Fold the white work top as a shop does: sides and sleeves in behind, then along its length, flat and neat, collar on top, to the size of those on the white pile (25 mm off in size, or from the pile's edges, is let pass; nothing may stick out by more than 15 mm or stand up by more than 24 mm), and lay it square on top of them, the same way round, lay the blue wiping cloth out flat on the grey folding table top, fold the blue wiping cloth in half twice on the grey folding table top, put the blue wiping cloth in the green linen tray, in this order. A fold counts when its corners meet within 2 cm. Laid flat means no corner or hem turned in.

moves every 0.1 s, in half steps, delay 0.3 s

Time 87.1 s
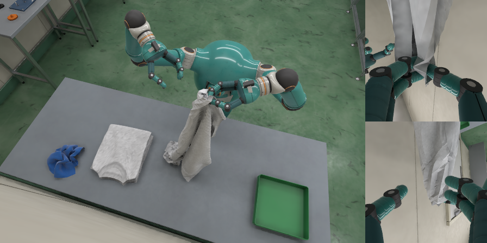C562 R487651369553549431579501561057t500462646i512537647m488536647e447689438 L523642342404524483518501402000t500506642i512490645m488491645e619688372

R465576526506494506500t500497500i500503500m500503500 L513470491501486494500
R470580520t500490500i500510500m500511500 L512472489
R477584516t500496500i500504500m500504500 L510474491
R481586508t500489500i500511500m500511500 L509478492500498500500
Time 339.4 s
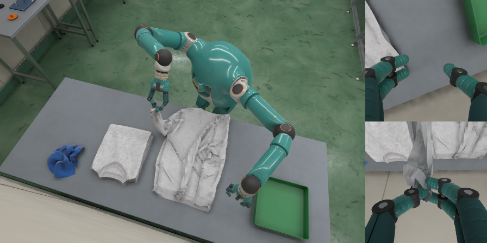C562 R469710377483581444596503473000t500495643i512506646m488505645e448686474 L564768283499600491568494427049t500534646i512468646m488467647e613713344

hold
hold
hold
hold
hold
hold
hold
hold
hold
hold
hold
hold
hold
hold
hold
hold
hold
hold
hold
hold
hold
hold
hold
hold
hold
hold
hold
hold
hold
hold
hold
hold
hold
hold
hold
hold
hold
hold
hold
hold
hold
hold
hold
hold
hold
hold
hold
hold
hold
hold
hold
hold
hold
hold
hold
hold
hold
hold
hold
hold
hold
hold
hold
hold
Rt500509496
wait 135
R486504500500502500500e499498506
R467512498500506500500
R446518495499508498500
R432524493499510498500
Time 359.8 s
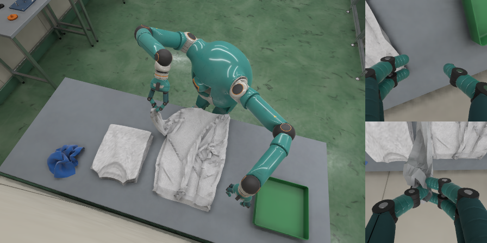C562 R469710377483581444596503473000t500495643i512506646m488505645e448686474 L564768282499600491569494427049t500534646i512468646m488467647e613713344

R425528493499512498500
R424528491499512498500
R426526490497512499500
R425526493498512501500
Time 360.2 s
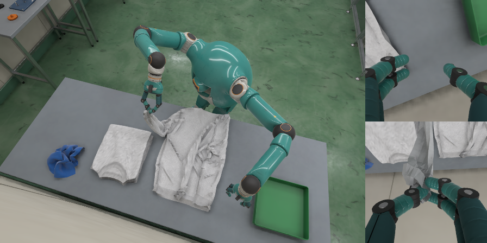C562 R458714376480581445595502468000t500495643i512506646m488505645e446688475 L564768283499600491569494427049t500534646i512468646m488467647e613713344

R428528493500512500500
R430530492499512498500
R432534488499514498500
R433540487500516500500
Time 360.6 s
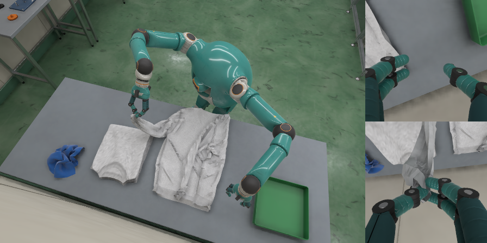C562 R442720374476581446592501460000t500495643i512506646m488505645e443693476 L564768282499600491569494427049t500534646i512468646m488467647e613713344

R435544486501516502500
R438544486499516503500
R437544485498516501500
R437546485500516500500
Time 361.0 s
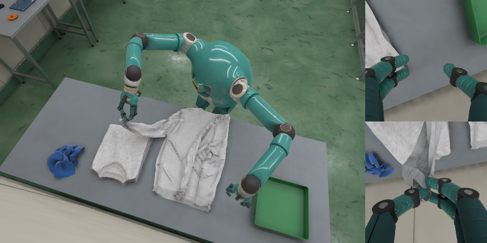C562 R427727371472581449587500451000t500495643i512506646m488505645e441698474 L564768283499600491569494427049t500534646i512468646m488467647e613713344

R437546485500516500500
R440544483498514501500
R451538488498512501500
R464526490498508501500
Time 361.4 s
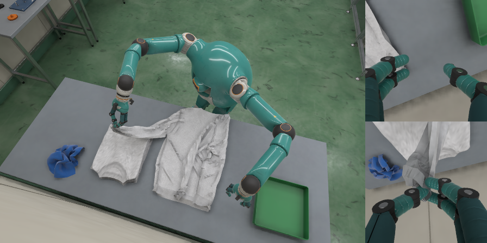C562 R413737368465581453581500441000t500495643i512506646m488505645e441704469 L564768283499600491569494427049t500534646i512468646m488467647e613713344

R481512496
R494504499501502502500
hold
hold
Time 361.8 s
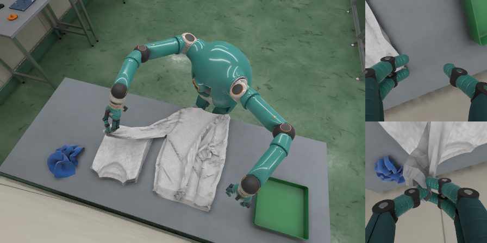C562 R402745365461581456575500434000t500495643i512506646m488505645e443710463 L564768282499600491568494427049t500534646i512468646m488467647e613713344

hold
hold
hold
hold
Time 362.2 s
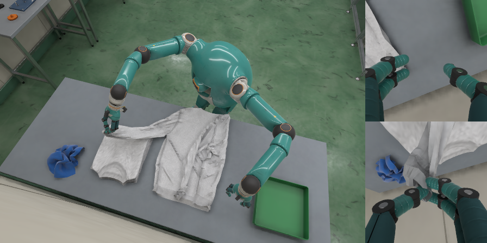C562 R401746365460581456575501433000t500495643i512506646m488505645e443710462 L564768282499600491569494427049t500534646i512468646m488467647e613713344

R514488503500496500500
R531472506500492500500
R549456508501486502500
R561446512502482503500
R567440513502480503500e500458524
R567442513504480502500
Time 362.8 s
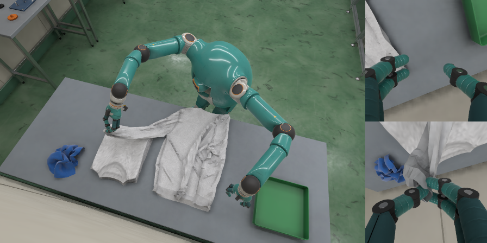C562 R404743366462581455576501436000t500495643i512506646m488505645e443708464 L564769282499600492568494427049t500534646i512468646m488467647e613713344

R568448512504480502500
R572456510504480502500
R578460508506480501500
R580466508507482500500
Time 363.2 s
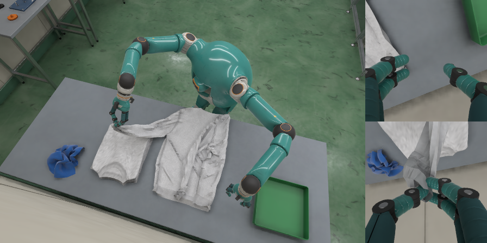C562 R418730368466581451585504447000t500495643i512506646m488505645e442700470 L564768283499600491569494427049t500534646i512468646m488467647e613713344

R585472505507482500500
R587474504506482498500
R587476504506482498500
R589476503507482500500
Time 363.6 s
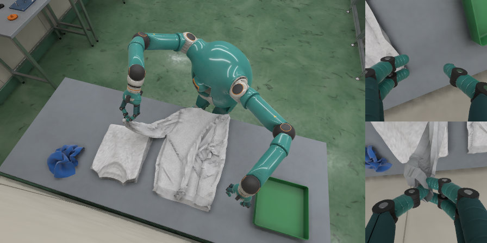C562 R435722370472582450591507460000t500495643i512506646m488506645e444695471 L564769283499600492569494427049t500534646i512468646m488467647e613713344

R589478503507480500500
R587480504506482498500
R586490502509484499500
R586498502509486499500e532480479
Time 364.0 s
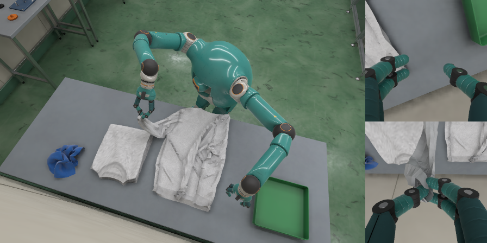C562 R454717371479584451596508473000t500495643i512506646m488506645e448690469 L564768283499600491569494427049t500534646i512468646m488467647e613713344

R586508502511488498500
R585516505513492498500
R587522504515494497500
R588528501515494497500
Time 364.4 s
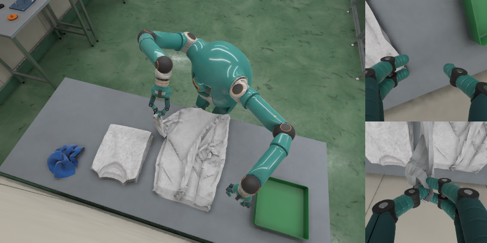C562 R473714372485587453599509485000t500495643i512506646m488506645e454686465 L564769282499600491569494427049t500534646i512468646m488467647e613713344

R586530502515494497500
R582528503515496497500
R566524501512496497500
R549516501509496499500
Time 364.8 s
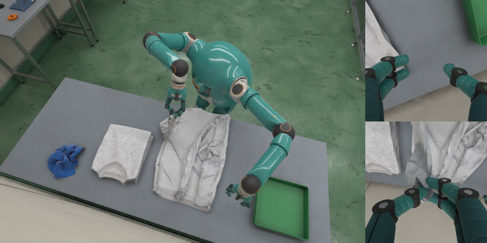C562 R492719374489592462599509492000t500495643i512506646m488506645e462684458 L564768283499600491569494427049t500534646i512468646m488467647e613713344

R526508502
hold
R500502500
hold
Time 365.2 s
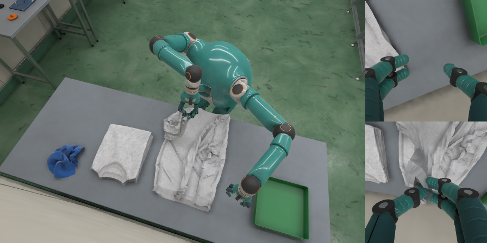C562 R506724374491595470600508495000t500495643i512506646m488506645e470685452 L564768282499600491569494427049t500534646i512468646m488467647e613713344

hold
hold
hold
hold
